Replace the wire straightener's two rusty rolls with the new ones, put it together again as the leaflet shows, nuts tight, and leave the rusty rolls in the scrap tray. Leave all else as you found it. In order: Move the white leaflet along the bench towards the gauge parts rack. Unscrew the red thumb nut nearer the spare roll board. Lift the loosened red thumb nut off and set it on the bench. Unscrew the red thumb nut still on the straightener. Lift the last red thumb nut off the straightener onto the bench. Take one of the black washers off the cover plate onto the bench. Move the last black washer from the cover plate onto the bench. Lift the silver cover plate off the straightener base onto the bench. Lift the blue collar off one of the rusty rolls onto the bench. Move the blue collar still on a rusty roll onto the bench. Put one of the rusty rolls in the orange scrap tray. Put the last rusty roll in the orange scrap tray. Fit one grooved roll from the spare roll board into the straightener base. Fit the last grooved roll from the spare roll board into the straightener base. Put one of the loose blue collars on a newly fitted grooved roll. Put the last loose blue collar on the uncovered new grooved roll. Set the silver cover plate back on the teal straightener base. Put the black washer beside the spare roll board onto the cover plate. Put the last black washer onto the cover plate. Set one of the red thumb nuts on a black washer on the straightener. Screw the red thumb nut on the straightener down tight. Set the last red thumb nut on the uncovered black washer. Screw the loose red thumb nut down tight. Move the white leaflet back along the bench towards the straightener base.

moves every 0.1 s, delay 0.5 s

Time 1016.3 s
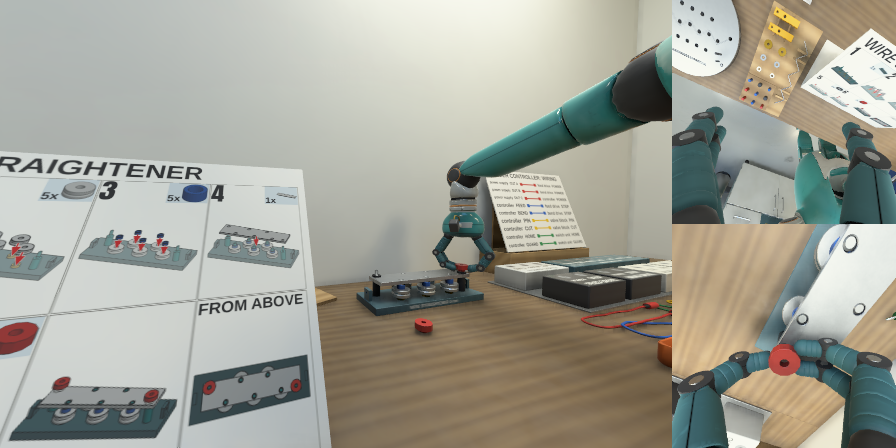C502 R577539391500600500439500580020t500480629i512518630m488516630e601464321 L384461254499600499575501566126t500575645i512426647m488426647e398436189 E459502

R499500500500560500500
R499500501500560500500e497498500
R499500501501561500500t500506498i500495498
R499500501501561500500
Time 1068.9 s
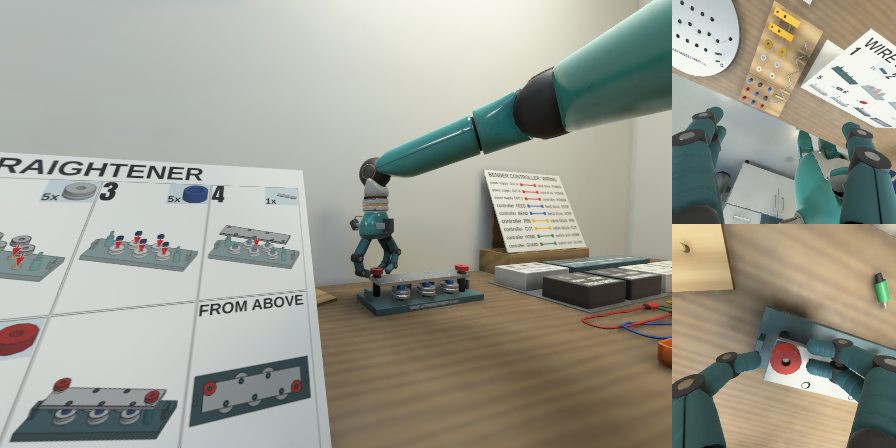C502 R522537382501600500577499564044t500469630i512530630m488530630e577465333 L384461254499600499575501566126t500575645i512426647m488426647e398436189 E459502

R490453478500485500500e503483494
R491452476499484499500e501483494
R490452476499484499500e499485495
R490452476499484500500e497487497
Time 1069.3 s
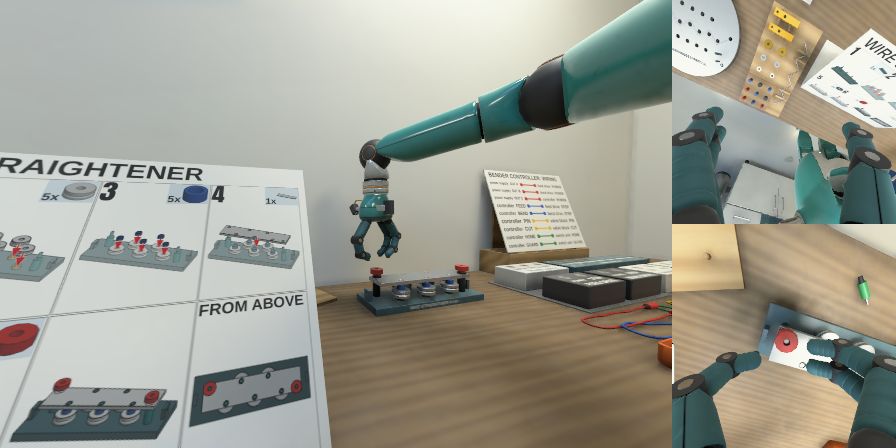C502 R522526380500600500576499565044t500469630i512530630m488530630e579460332 L384461254499600499575501566126t500575645i512426647m488426647e398436189 E459502

R487454474499484500500e493487498
R484456473500484500500e489486498
R477461471500484500500e484485500
R471468468499484500500e478485501
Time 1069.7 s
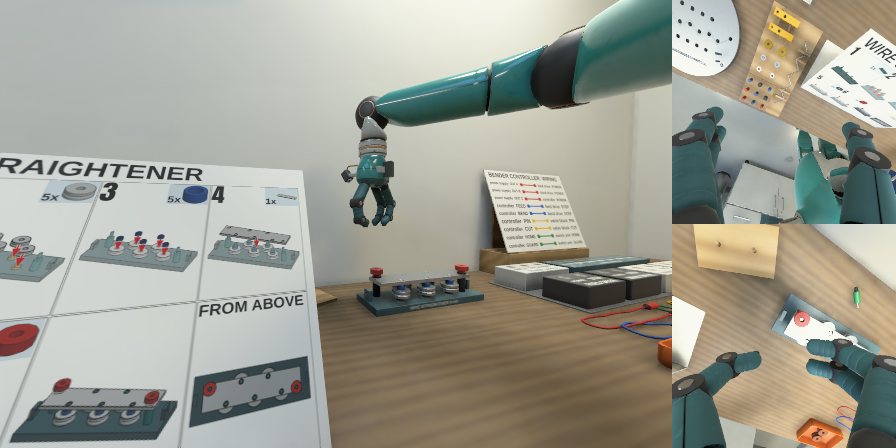C502 R518503369501600501557499582044t500469630i512530630m488530630e580454329 L384461254499600499575501566126t500575645i512426647m488426647e399436189 E459502

R464479467499483499500e473488502
R459487467500484500500e469490503
R457494468500484500500e467493502
R456498468500484500500e465492500
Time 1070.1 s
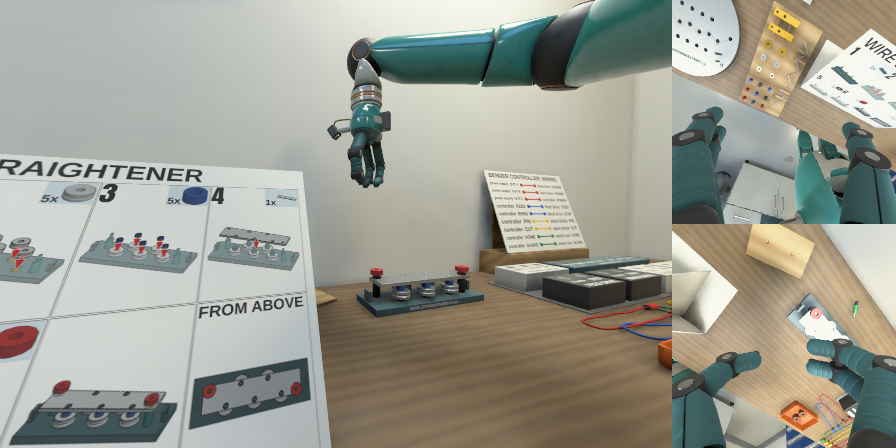C502 R511484357500600501535499594044t500469630i512530630m488530630e576448328 L384461254499600499575501566126t500575645i512426647m488426647e399436189 E459502

R455499468500484500500
R455500468499484500500
R455501468499484500500
R455501469500484501500
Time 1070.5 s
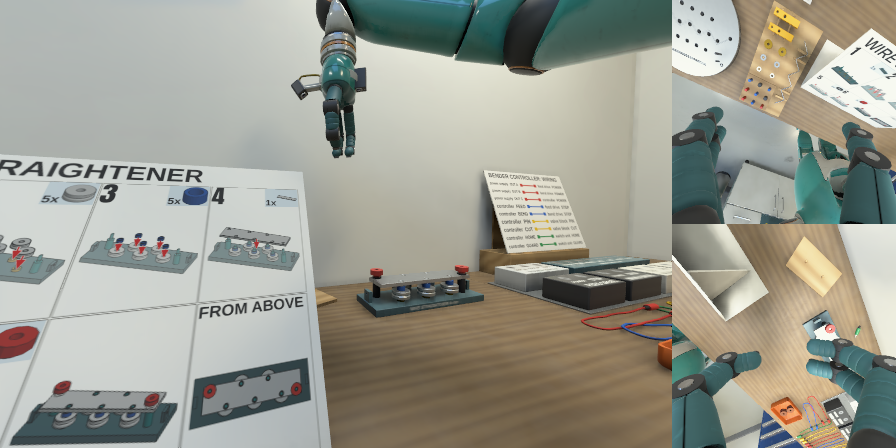C502 R496477345500600501514499599044t500469630i512530630m488530630e563443329 L384461255499600499575501566126t500575645i512426647m488426647e398436190 E459502

R455500469500484501500e458495489
R455499468500484500500e457495485
R455500468500484500500e456498483
R455500468500484501500e455499480
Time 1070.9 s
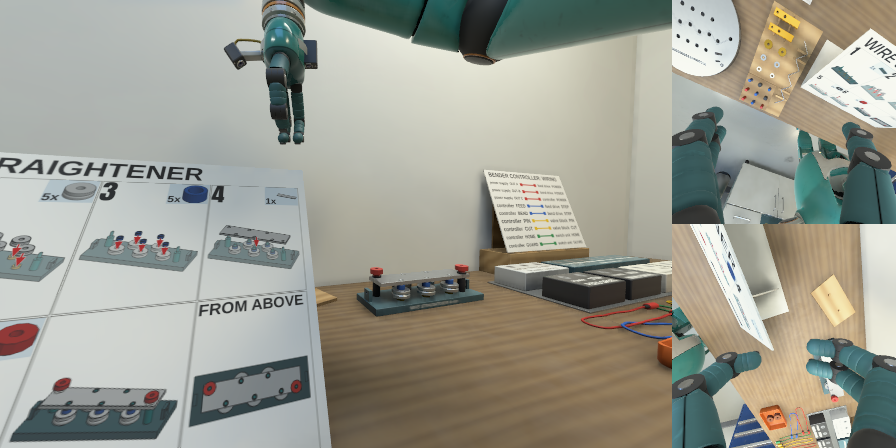C502 R477477331501600501490500599044t500469630i512530630m488530630e545441328 L384461254499600499575501566126t500575645i512426647m488426647e398436189 E459502

R455500468500484501500e457501477
R456499468500484501500e457501473
R459501471500485500500e459503471
R464500474500487500500e465504471
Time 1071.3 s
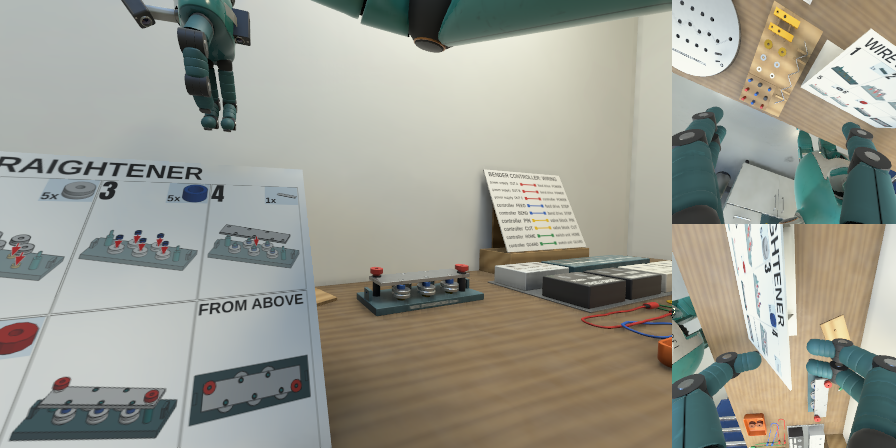C502 R457477317501600501466500594044t500469630i512530630m488530630e526439322 L384461254499600499575501566126t500575645i512426647m488426647e398436189 E459502

R474500481500490501500e475501477
R484500488500494501500e485500484
R492501495500497500500
hold
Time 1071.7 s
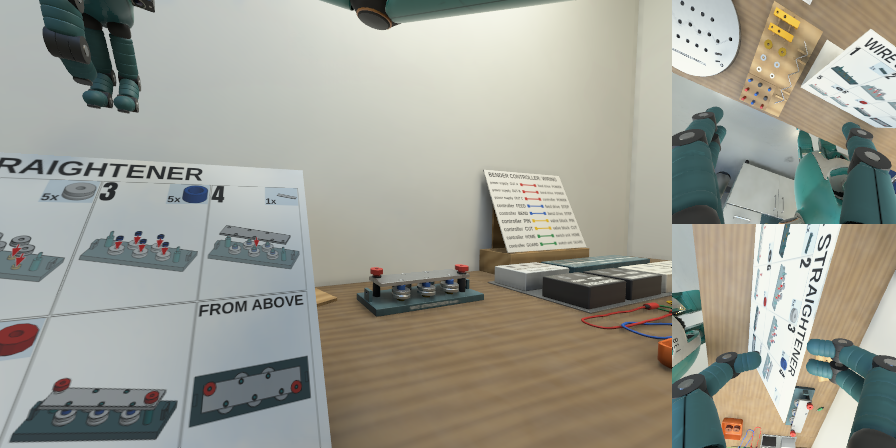C502 R436477302500600500443500582044t500469630i512530630m488530630e507440310 L384461254499600499575501566126t500575645i512426647m488426647e398436189 E459502

hold
hold
hold
B500503495
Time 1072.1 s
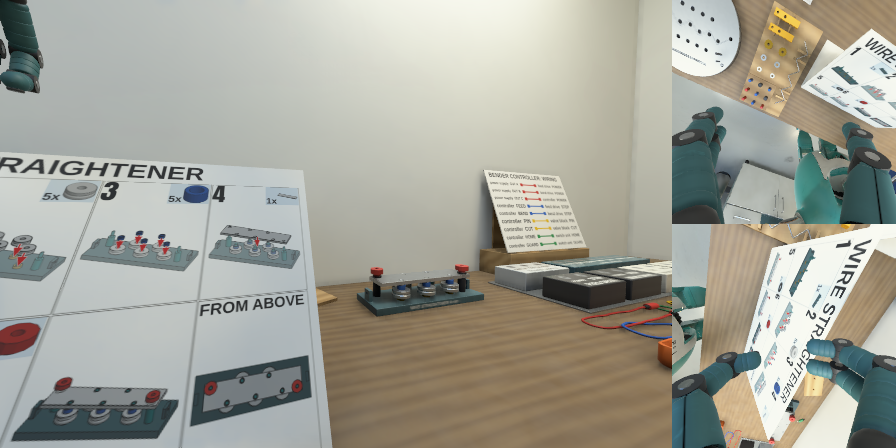C502 R428477296500600500435500576044t500469630i512530630m488530630e499441302 L384461254499600499575501566126t500575645i512426647m488426647e399436189 E459502

B501508486
B502515473
B503522462
B504527453
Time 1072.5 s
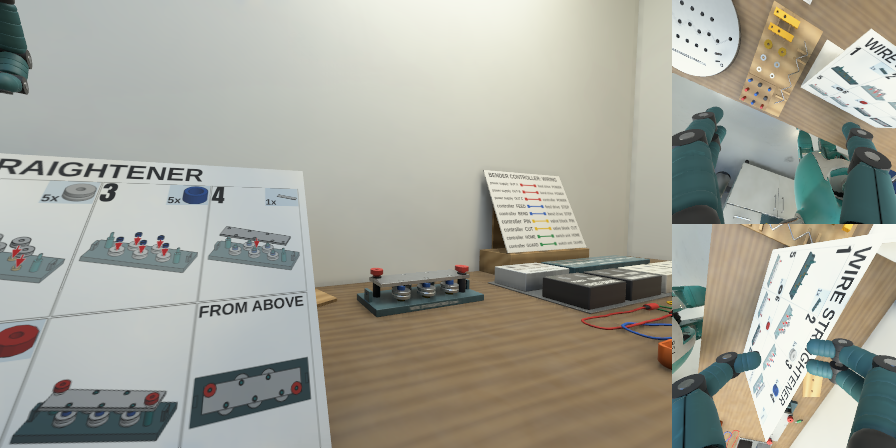C502 R428478296500600500434500575044t500469630i512530630m488530630e499441302 L384461254499600499575501566126t500575645i512426647m488426647e399436189 E459502

B505531447
B506533442
B506534441
B506533442
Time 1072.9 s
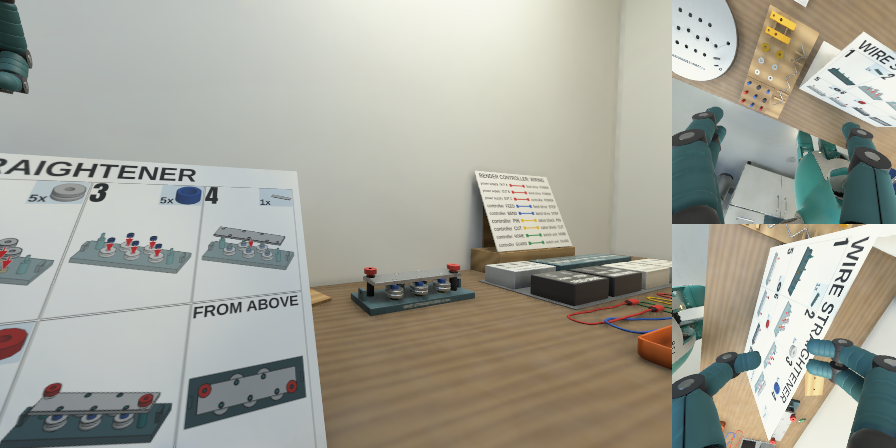C502 R428477296500600500434500575044t500469630i512530630m488530630e499441301 L384461254499600499575501566126t500575645i512426647m488426647e397436190 E459502

R500500500 B505531446
B504527452
B503522461
B502516472
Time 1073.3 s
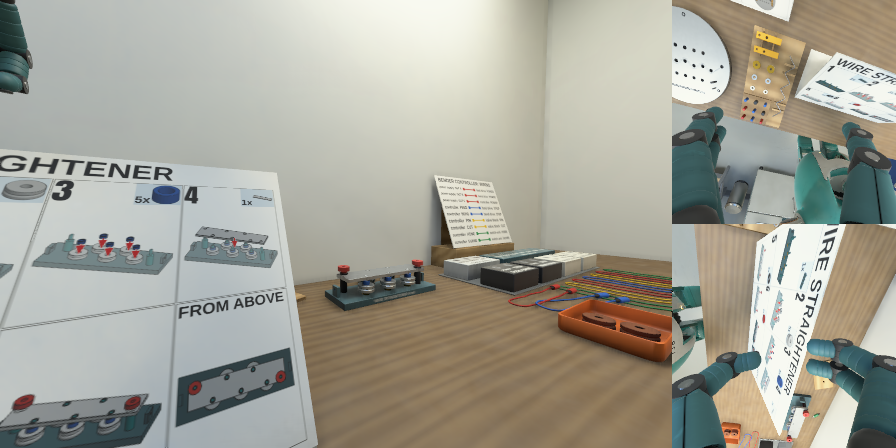C502 R428477296500600500434500575044t500469630i512530630m488530630e500441302 L384461254499600499575501566126t500575645i512426647m488426647e397436191 E459502

B501509484
hold
hold
hold
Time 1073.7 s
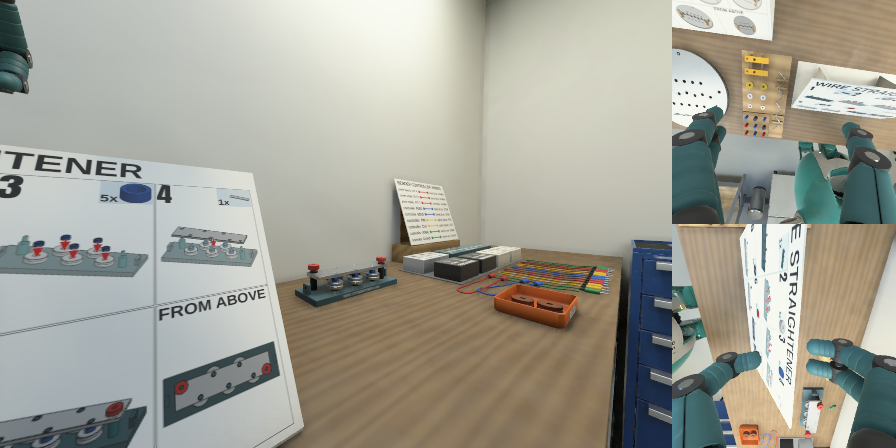C502 R428477296500600500434500575044t500469630i512530630m488530630e500441302 L384461254499600499575501566126t500575645i512426647m488426647e398436190 E459502

hold
hold
hold
hold
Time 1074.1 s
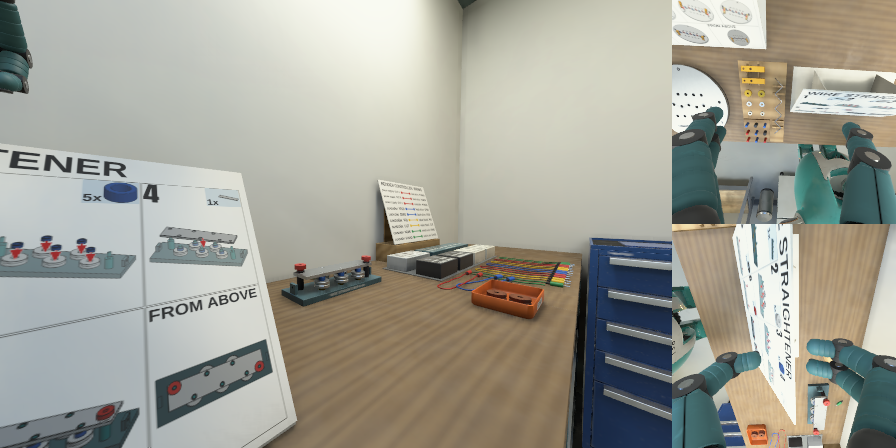C502 R428477296500600500434500575044t500469630i512530630m488530630e499441302 L384461254499600499575501566126t500575645i512426647m488426647e399436189 E459502

hold
R499509500t500503499e499508507 Le498505502
R498519500t500505499i500498500m500498500e499512511
R497526501t500503500i500499500m500499500e499514511
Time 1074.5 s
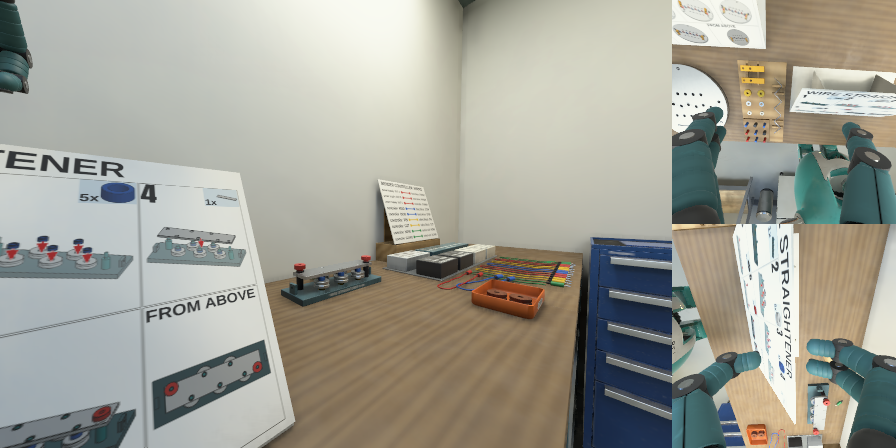C502 R428477296500600500434500575044t500469630i512530630m488530630e499441302 L384461254499600499575501566126t500575645i512426647m488426647e399436189 E459502

R497521500t500504499i500498499m500498499e502507507
R500526500t500498500i500499500m500499500
R500525501
R499519501m500500501
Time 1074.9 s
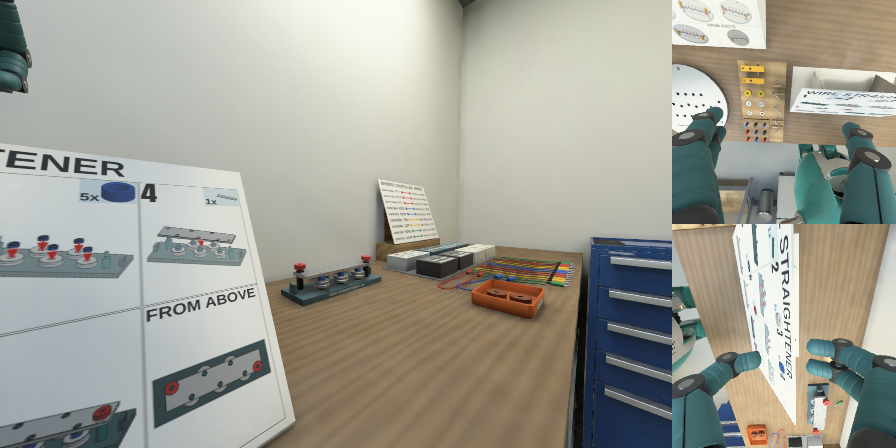C502 R427479296500600500434500575042t500470629i512530630m488530630e498443305 L384460255499600499575501566126t500575645i512426647m488426647e397436191 E459502

R500515500t500499501
R500508500
R500503500
hold
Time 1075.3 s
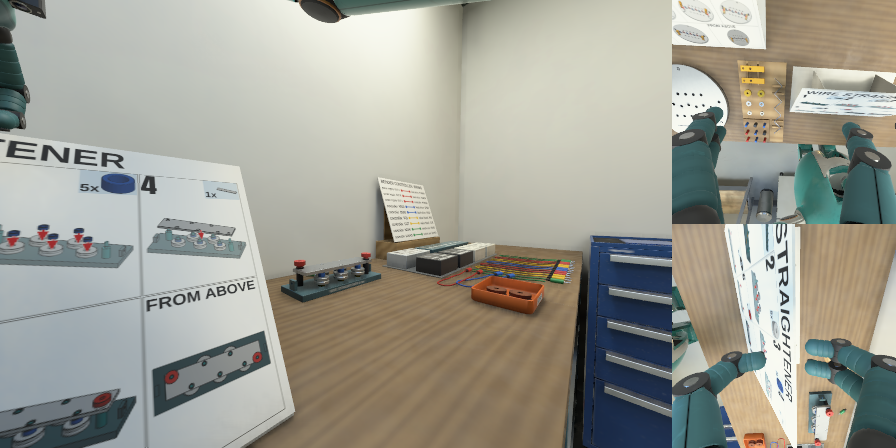C502 R427489296500600501434500575039t500472629i512528630m488528630e499446308 L384459255499600499575501566126t500575645i512426647m488426647e398435190 E459502

hold
Rt500505500i500496501m500496500
Rm500495500
Rt500505500i500495500m500495500
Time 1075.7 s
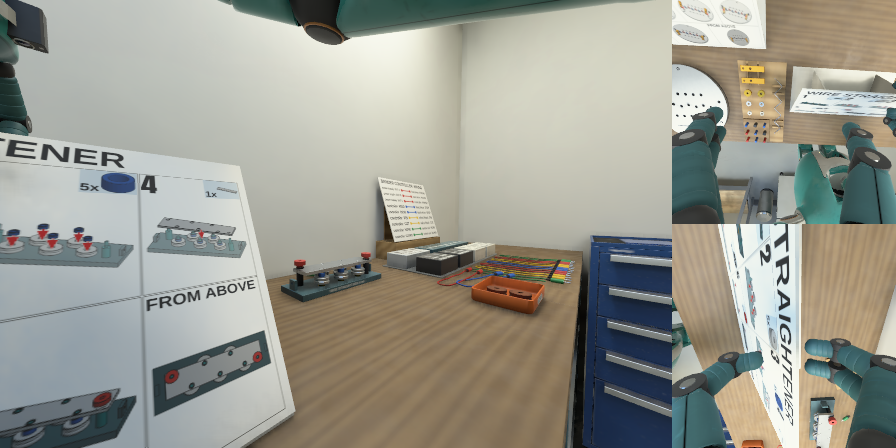C502 R427494296500600500434500575040t500471630i512528630m488528631e499448310 L384459255499600499575501566126t500575645i512426647m488426647e398435190 E459502

Ri500495500m500495500
Rt500502500i500495500m500495500
Rt500502500i500495500m500495500
Rt500503500i500495500m500495500
Rt500504500i500495500m500495500
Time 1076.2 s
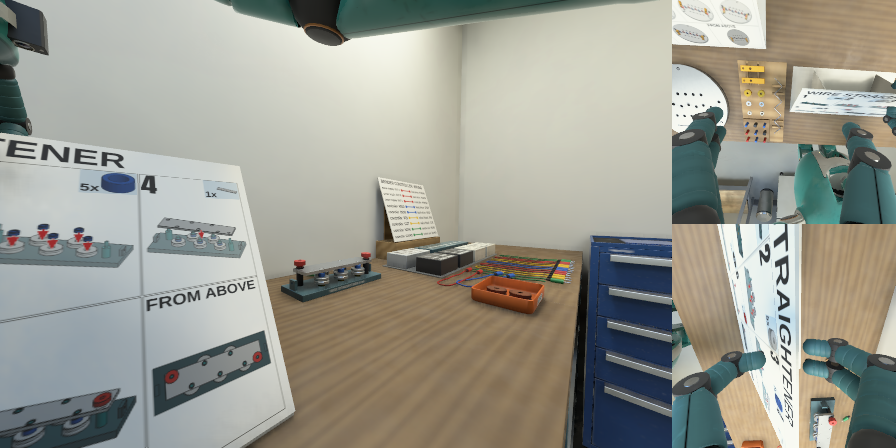C502 R427494296500600500434500575033t500475630i512525631m488525631e499448310 L384459255499600499575501566126t500575645i512426647m488426647e398435190 E459502

Rt500504500i500495500m500495500
Rt500504500i500495500m500495500
Rt500504500i500495500m500495500
Rt500504500i500495500m500495500
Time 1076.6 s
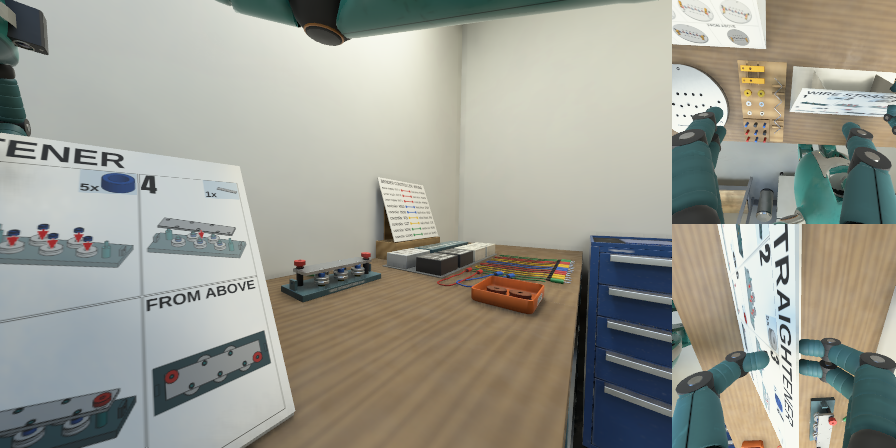C502 R427494296500600500434500575023t500478630i512518631m488518631e499448310 L384459255499600499575501566126t500575645i512426647m488426647e398435190 E459502

Rt500504500i500495500m500495500
Rt500505500i500494500m500499500
Rt500505499i500494499
Rt500500499i500499499m500499499
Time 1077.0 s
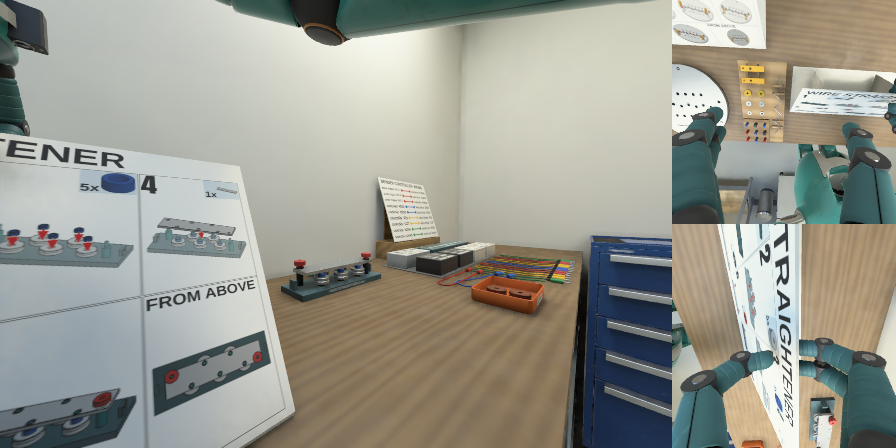C502 R427494296500600500434500575014t500482630i512513631m488513631e499448310 L384459255499600499575501566126t500575645i512426647m488426647e398435190 E459502

Rt500502497i500497497m500496498
Rt500504496i500495496m500494497
Rt500506496i500494496m500494497
Rt500506497
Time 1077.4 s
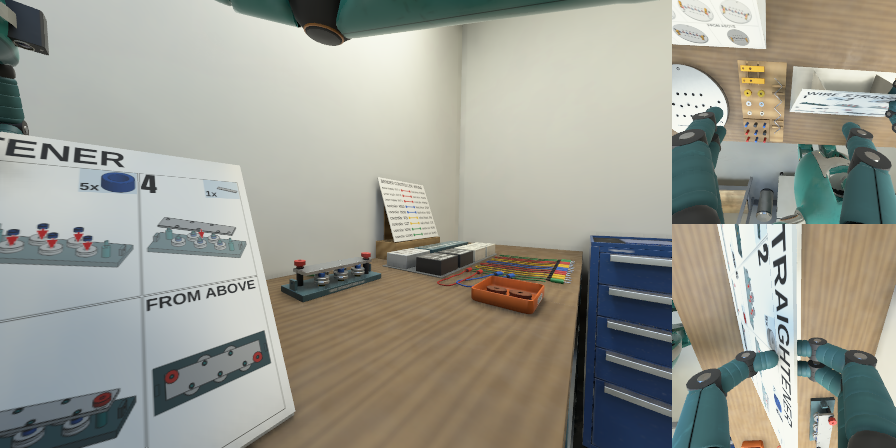C502 R427494296500600500434500575005t500487630i512508632m488510631e499448310 L384459255499600499575501566126t500575645i512426647m488426647e398435190 E459502

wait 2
R505496494i500494497
R511492488
R517488480
R522486475
R524486472e514485503
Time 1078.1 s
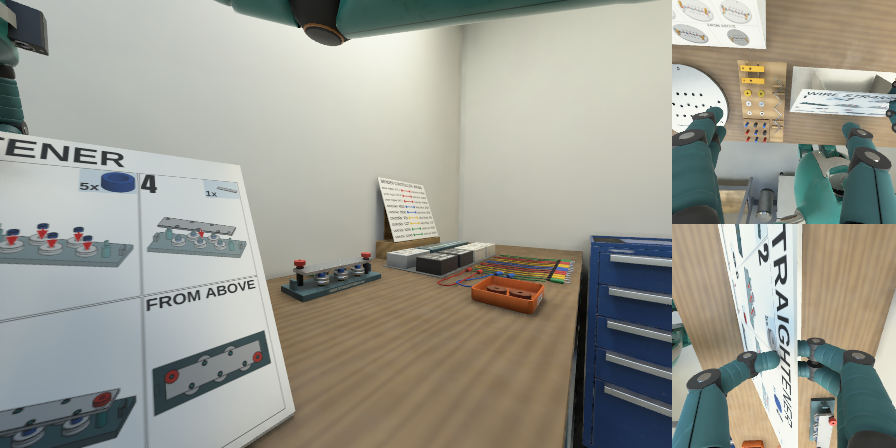C502 R427494296500600500434500575003t500487629i512508631m488508630e499448310 L384459255499600499575501566126t500575645i512426647m488426647e398435190 E459502

R524487472
R522485475
R518481480
R510480489t500506498i500495498m500496499
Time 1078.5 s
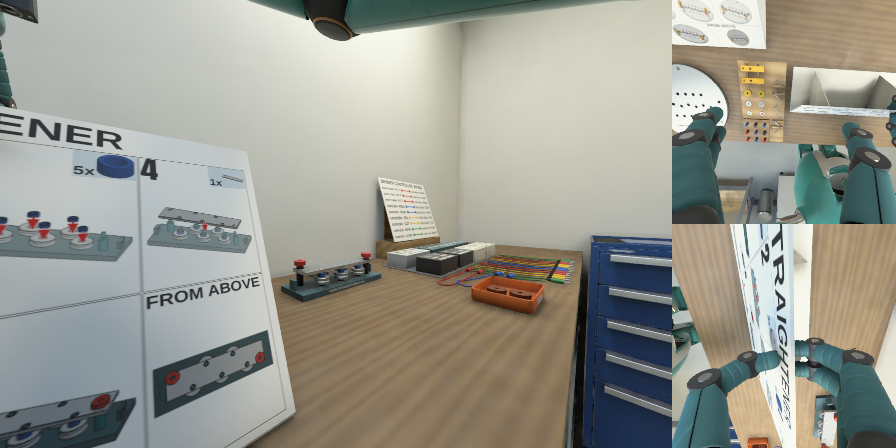C502 R434489288500600500434500575002t500488629i512506630m488507630e503444312 L384459255499600499575501566126t500575645i512426647m488426647e398435190 E459502

R503484496
R500491499i500495497
Rt500506496i500493496m500494497
hold
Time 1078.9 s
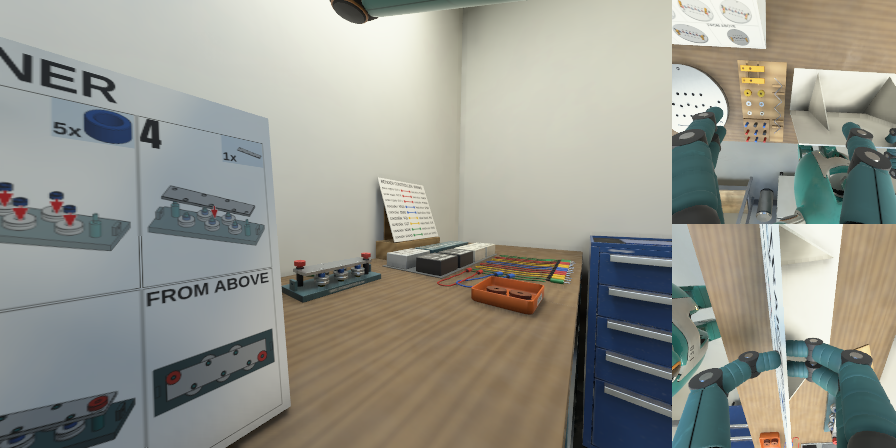C502 R443483278500600501434499575000t500489629i512505630m488506629e508439312 L384459255499600499575501566126t500575645i512426647m488426647e398435190 E459502

hold
hold
R506499506
R514499512
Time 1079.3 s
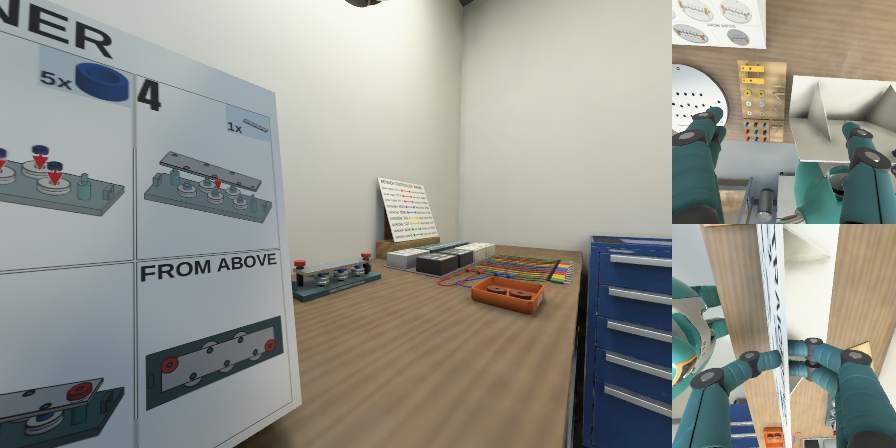C502 R444479277500600500434500575000t500489630i512506631m488506631e508437311 L384459255499600499575501566126t500575645i512426647m488426647e398435190 E459502

R523499520
R530499526e532500521
R533499529e537501522
R534499529e538502520
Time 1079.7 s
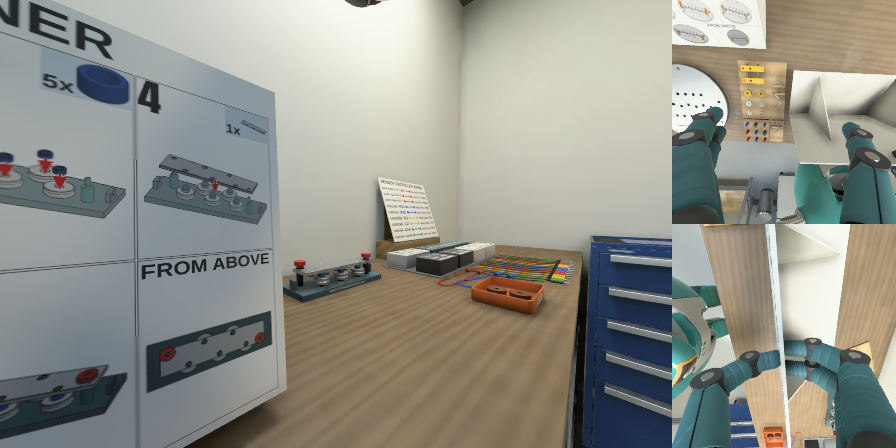C502 R445479278500600500434500575000t500489630i512505631m488505631e509437311 L384459255499600499575501566126t500575645i512426647m488426647e398435190 E459502

R533500528
R533498528500499500500
R533500528
R534499528
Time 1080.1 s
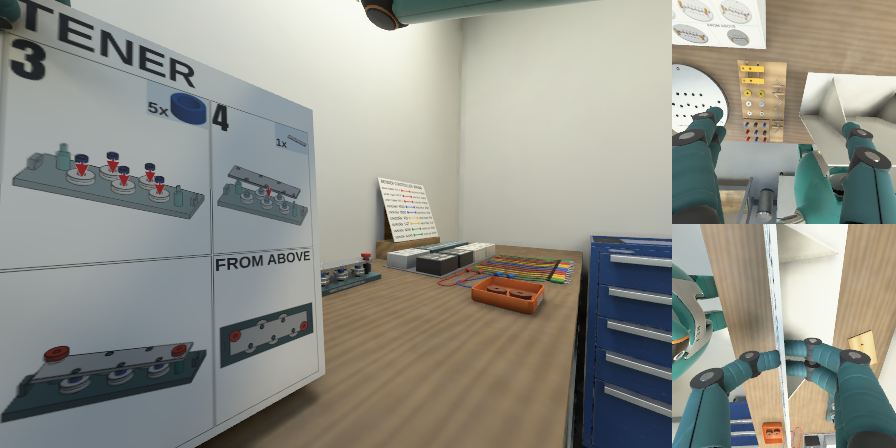C502 R456479288500600500434500575000t500489630i512505631m488505631e522438320 L384459255499600499575501566126t500575645i512426647m488426647e398435190 E459502

R534499528
R533499528
R533499529
R533499529e537505502
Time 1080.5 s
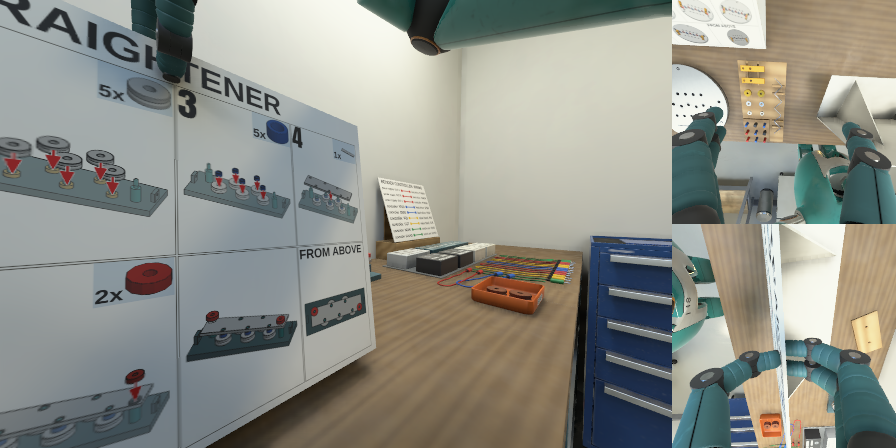C502 R471479300499600500434499575000t500489630i512505631m488505631e538440327 L384459255499600499575501566126t500575645i512426647m488426647e398435190 E459502

R533499528e536504499
R533499528
R533500528500500499500
R533499528
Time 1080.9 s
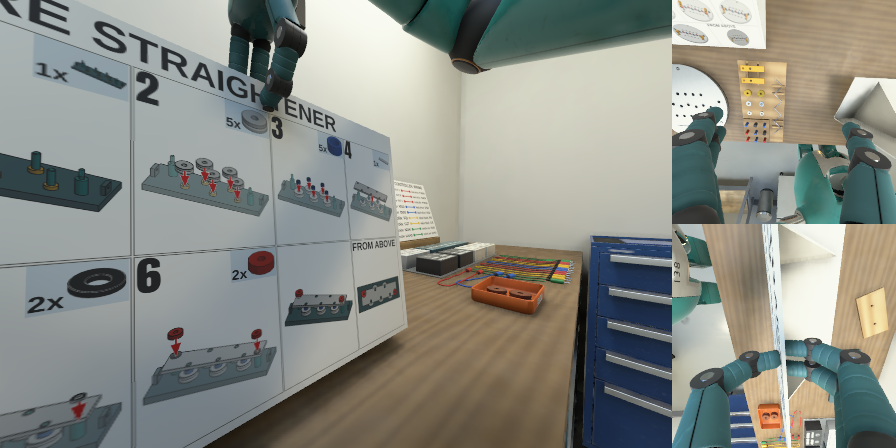C502 R485479313499600500434499575000t500489630i512505631m488505631e554444331 L384459255499600499575501566126t500575645i512426647m488426647e398435190 E459502

R533499529
R534499529
R534499528
R532499527
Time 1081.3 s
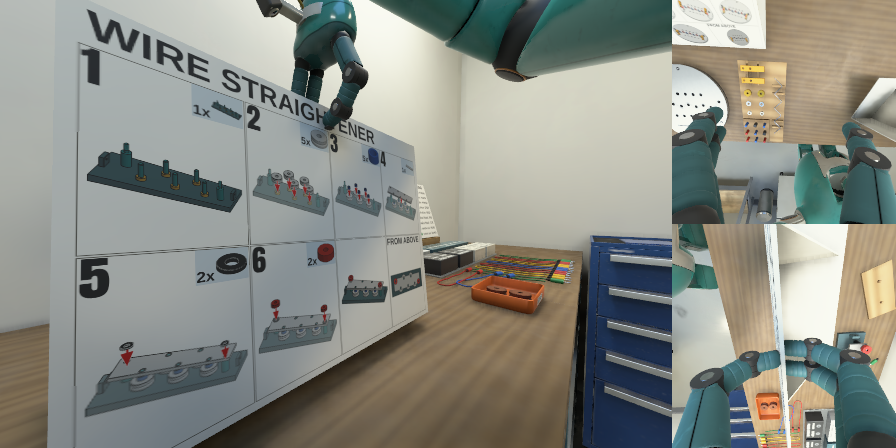C502 R501479326500600500434500575000t500489630i512505631m488505631e570447330 L384459255499600499575501566126t500575645i512426647m488426647e398435190 E459502

R529500524
R525502521
R516506514
R507509507
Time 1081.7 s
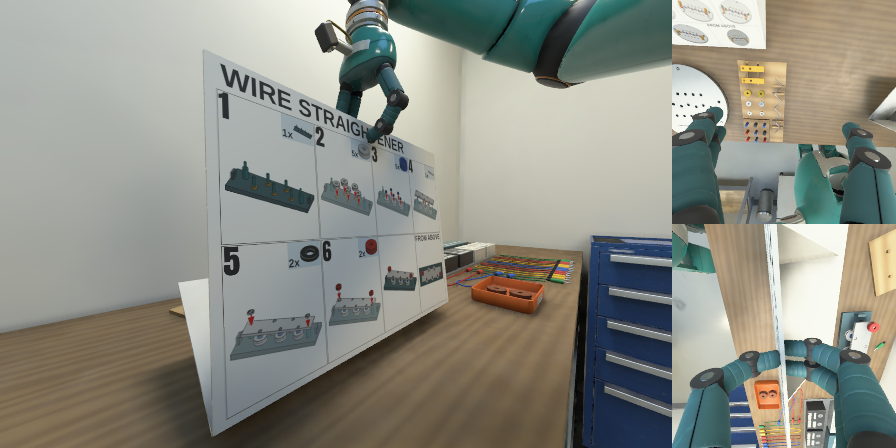C502 R514479338500600500434500575000t500489630i512505631m488505630e582450328 L384459255499600499575501566126t500575645i512426647m488426647e398435190 E459502

R502511502
R499512501
R492510508
R485507516e486499507
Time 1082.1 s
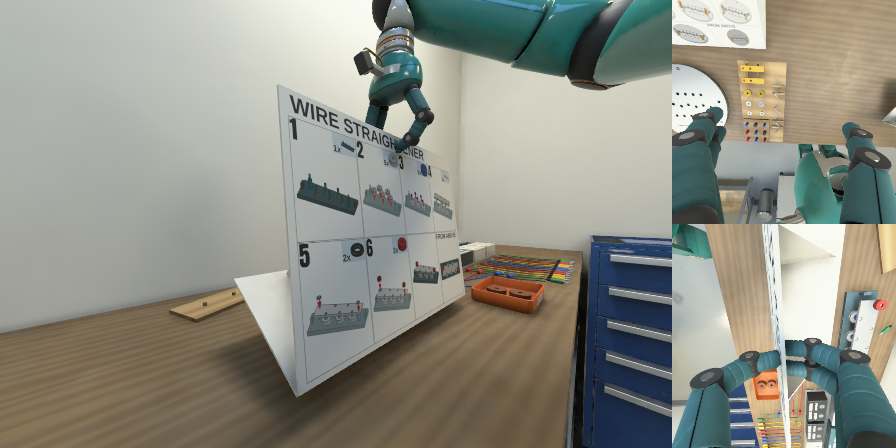C502 R525480346500600500434500575000t500489630i512505631m488505630e590452325 L384459255499600499575501566126t500575645i512426647m488426647e398435190 E459502

R481507521e480497509
R479508523
R480510522
R481511520
